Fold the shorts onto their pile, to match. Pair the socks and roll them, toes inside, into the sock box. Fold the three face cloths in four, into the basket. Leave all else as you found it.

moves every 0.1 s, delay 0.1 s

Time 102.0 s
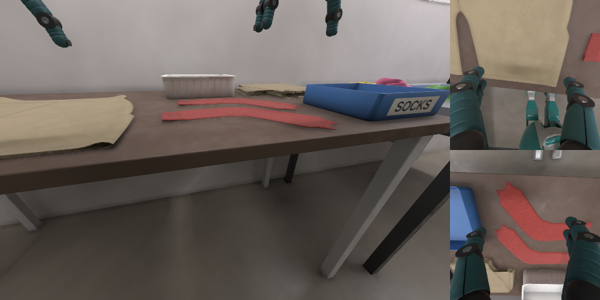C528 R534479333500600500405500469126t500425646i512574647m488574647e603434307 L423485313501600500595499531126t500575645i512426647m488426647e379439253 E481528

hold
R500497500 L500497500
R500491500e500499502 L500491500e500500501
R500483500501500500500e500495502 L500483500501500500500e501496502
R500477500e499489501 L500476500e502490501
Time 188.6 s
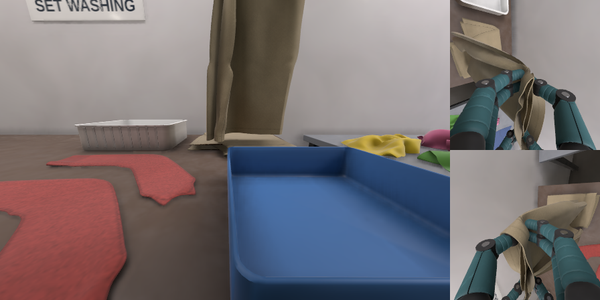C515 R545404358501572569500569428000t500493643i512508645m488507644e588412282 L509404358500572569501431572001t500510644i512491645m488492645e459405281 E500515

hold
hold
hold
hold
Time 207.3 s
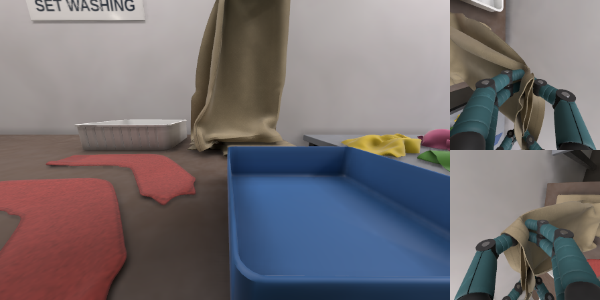C515 R540418370500564577506577436000t500493643i512508645m488507644e591421287 L504420369499564577494423564001t500510644i512491645m488492645e444411289 E500515

R502503503 L501502502
hold
hold
L500499500
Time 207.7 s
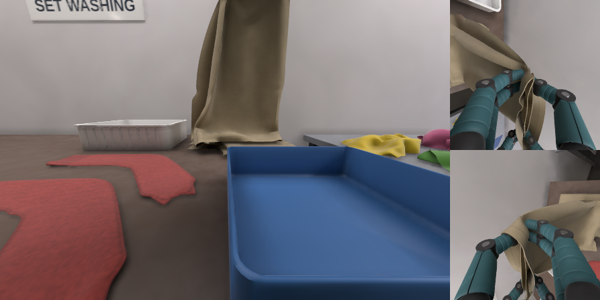C515 R541419371498563578505578437000t500493643i512508645m488507644e593422287 L504420369499563578495422563001t500510644i512491645m488492645e445412290 E500515

hold
hold
hold
hold
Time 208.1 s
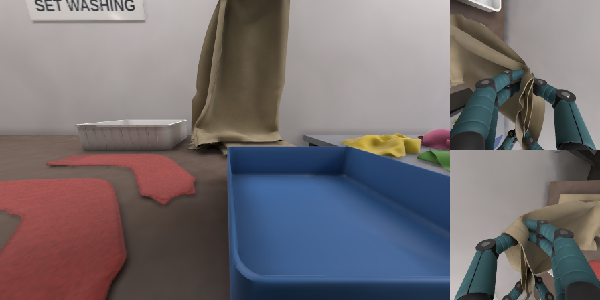C515 R541419371498563578505578437000t500493643i512508645m488507644e592422287 L505420369499563578495422563001t500510644i512491645m488492645e445412290 E500515

hold
L499499499
hold
hold
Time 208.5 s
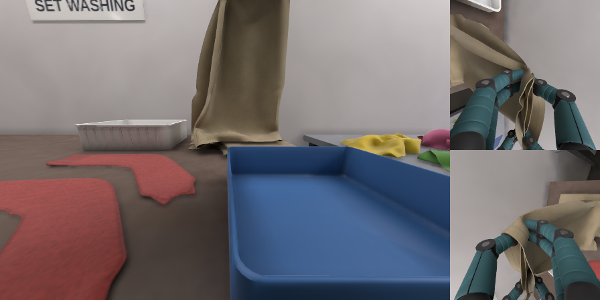C515 R541419371498563578505578437000t500493643i512508645m488507644e592422287 L504420369499563578495422563001t500510644i512491645m488492645e445412290 E500515

hold
hold
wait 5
R500502502501500500500 L501502503502500500500
R500505505503500500500 L501505506503500500500
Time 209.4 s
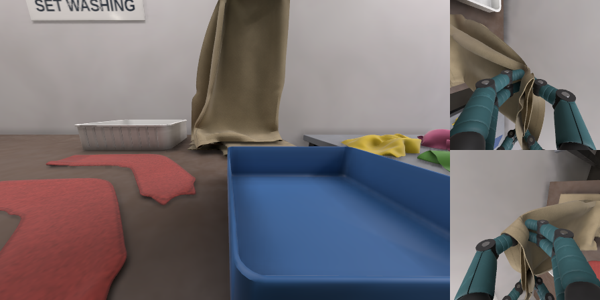C515 R541419371498562578505578438000t500493643i512508645m488507644e593422287 L505420370499562578495422562001t500510644i512491645m488492645e445412290 E500515

R501510511503500501500 L501509510503500501500
R502513515503500501500 L501512514503500501500
R502517519503500501500 L501516519503500501500
R501519521504500501500 L501518521504500501500
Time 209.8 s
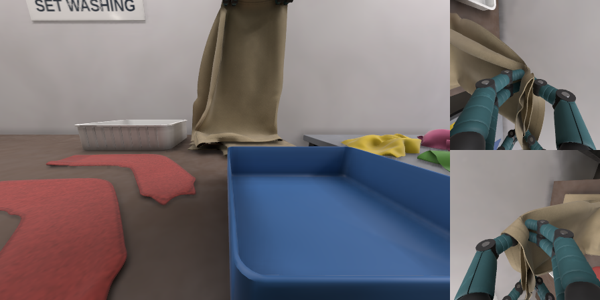C515 R541425378498559581505581441000t500493643i512508645m488507644e594426288 L505425376498559581496419559001t500510644i512491645m488492645e445415292 E500515

R501520522504500501500 L501519522504500501500
R501520522503500501500 L502518522504500500500
R501519521503500501500 L501518521503500500500
R500518520504500501500e500508504 L500518519503500501500
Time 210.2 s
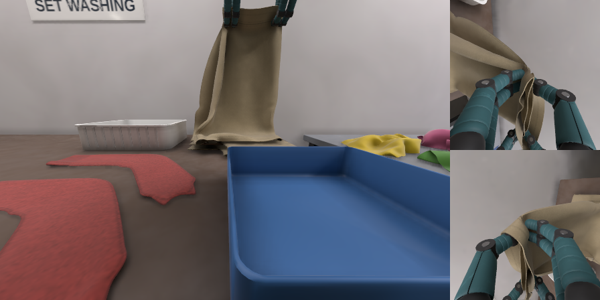C515 R542433387497555584503584445000t500493643i512508645m488507644e594431291 L505433385497555584496416554001t500510644i512492645m488492645e447420296 E500515

R500518519504500501500 L500517518504500501500
R500516518504500501500 L500515518505500500500
R500516519504500500500 L500515520504500500500
R499515520505500500500 L500515520504500501500
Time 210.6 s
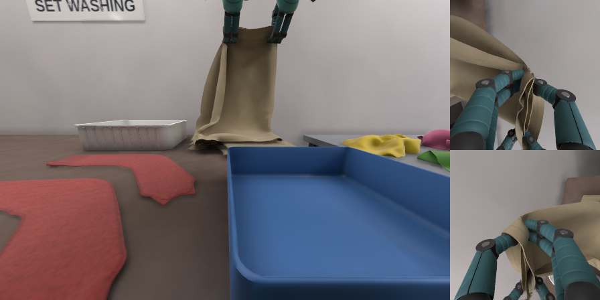C515 R542441396497550587503587450000t500493643i512508645m488507644e593435294 L505440394496550587497413550001t500510644i512492645m488492645e449426298 E500515

R499516520505500501500 L500515520505500501500
R499515519504500501500 L499515519505500500500
R500515517504500501500 L499516517504501500500
R500516515505500500500 L500515514504501500500
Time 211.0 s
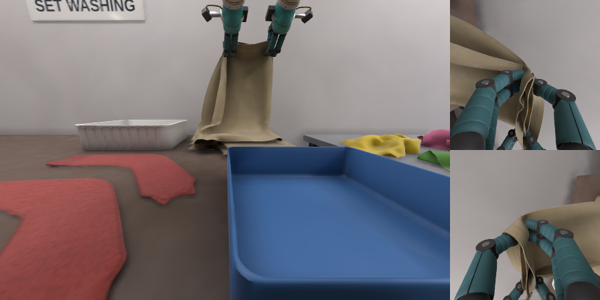C515 R542447404496544590502590456000t500493643i512508645m488507644e591440296 L505447402496544590498410544001t500510644i512492645m488492645e452432301 E500515

R499517510505499500500 L500516510505500500500
R500517506504499501500 L500517506505500501500
R501517501 L500518501e497504502
R500518497 L500518497500500500500
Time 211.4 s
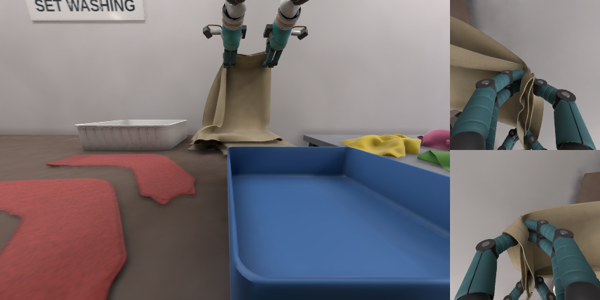C515 R541455407495539592502592461000t500493643i512508645m488507644e592445297 L505454405496539592499408539001t500510644i512492645m488492645e451435302 E500515

R500519493 L500518493
R500519490499500500500 L500519490499500499500
R501519489e510504496 L500519489
R501518488499501500500e510503495 L501519488499500500500
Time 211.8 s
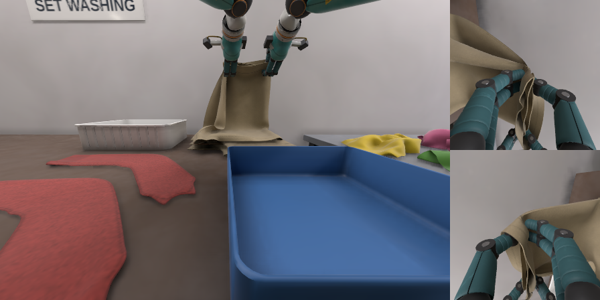C515 R542463404495540592502592460000t500493643i512508645m488507644e596449296 L505463402496540592498408540001t500510644i512492645m488492645e448437303 E500515

R501517487498500500500 L501518487498500500500
R502518487 L500518487
R501515486498500500500 L501514486498500500500
R501515485 L501515485
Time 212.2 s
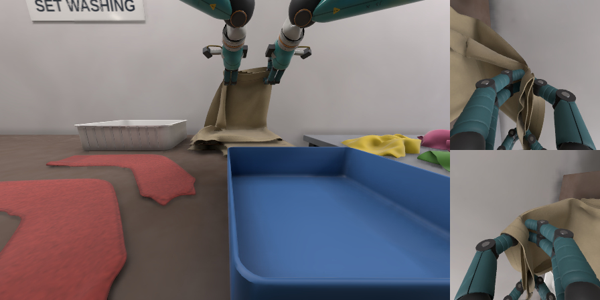C515 R542471398496542591502591458000t500493643i512508645m488507644e600451294 L506470396496542591498409542001t500510644i512492645m488492645e445437304 E500515

R501514484498500500500 L501514484498500500500
R501514483498500500500 L501515483497500500500
R502513483498500499500 L501514482
R501514483498500500500 L501514482498499500500
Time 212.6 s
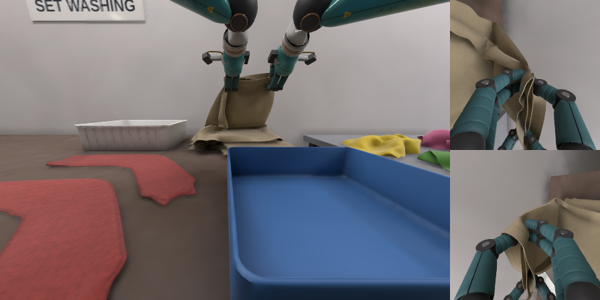C515 R542477391496545589502590455000t500493643i512508645m488507644e604453292 L506477389496545589498411545001t500510644i512492645m488492645e442438304 E500515

R501515482498500500500 L501514483498500500500
R501515483498500500500e508500495 L502514483498500500500e498500500
R501516483498500500500 L501516482498500500500e498500500
R501517482498500500500 L501517481498500500500e497501500
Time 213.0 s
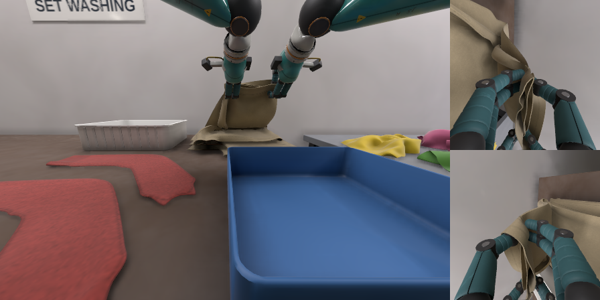C515 R543483383496547588502588453000t500493643i512508645m488507644e608453290 L507483381496547588498412547001t500510644i512492645m488492645e441438304 E500515

R501520480497500500500 L501519481498500500500e499503501
R501520479 L501520480498500500500
R502520479498500499500 L501520479498500500500
R501520480498500500500 L501520480498500500500
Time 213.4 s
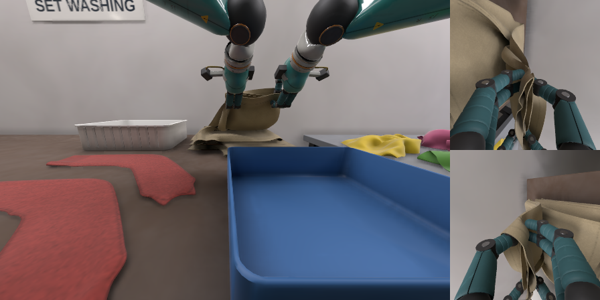C515 R543492374496550587502587450000t500493643i512508645m488507644e611456287 L507492373496550587498413549001t500510644i512492645m488492645e440440305 E500515

R501518482498500500500 L501518482498500500500
R501515485498500500500 L501515485498500500500
R501511490498500500500 L501511489498500500500
R500507493498500500500 L500508492498500499500
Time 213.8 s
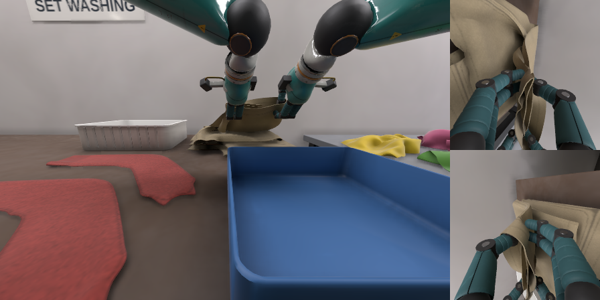C515 R544499368496552585502585448000t500493643i512508645m488507644e613458286 L507498366496552585498414552001t500510644i512492645m488492645e440443305 E500515

hold
R500501499 L500500499499499500500
hold
hold
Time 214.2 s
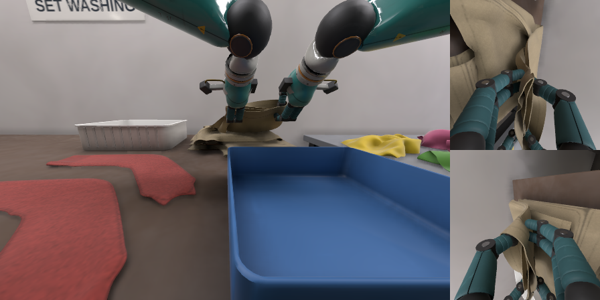C515 R544500367496553585502585447000t500493643i512508645m488507644e613459286 L508499365496553585497415553001t500510644i512492645m488492645e440443305 E500515

hold
R500503497499500500500 L500504497499501500500
R500507493498500499500 L500508494498501500500
R501512489498500499500 L500512490498500500500
R501515487498500500500e503502498 L501515486498500500500e503502501
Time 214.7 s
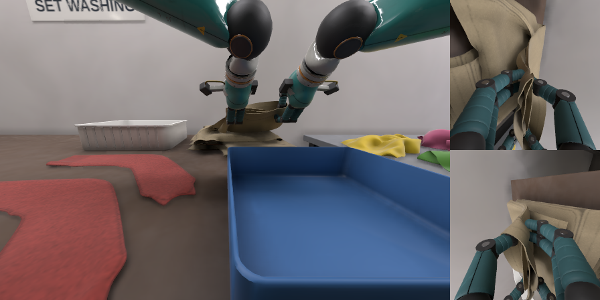C515 R544502365496554584503584446000t500493643i512508645m488507644e614459285 L508501363497555584498416555001t500510644i512492645m488492645e440444306 E500515

R501516486497500500500e502500498 L501516485498500500500
R501513488 L501513488498500500500
R501512489498500500500 L501512490498500500500
R501511491498500500500 L500511491498500500500
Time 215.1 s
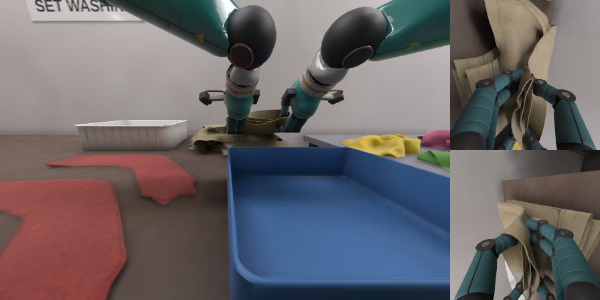C515 R544508359496557582503582443000t500493643i512508645m488507644e615461284 L508508358497557582498418557001t500510644i512492645m488492645e441446306 E500515

R501508493498500500500 L500508492498500500500
R500507494 L501507493498500500500
R500505495498500500500 L501505495498500500500
R500504497 L500504497
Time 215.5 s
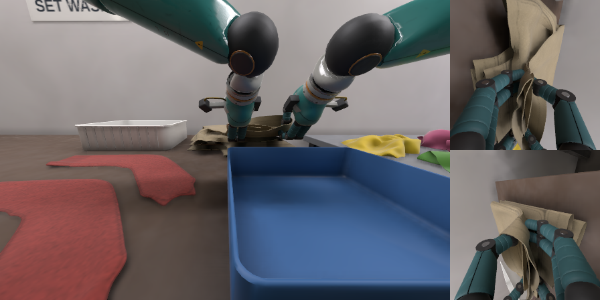C515 R544512356496559581503581441000t500493643i512508645m488507644e615462284 L508512354497559580498419559001t500510644i512492645m488492645e441447306 E500515

hold
R500501499 L500501499
hold
hold
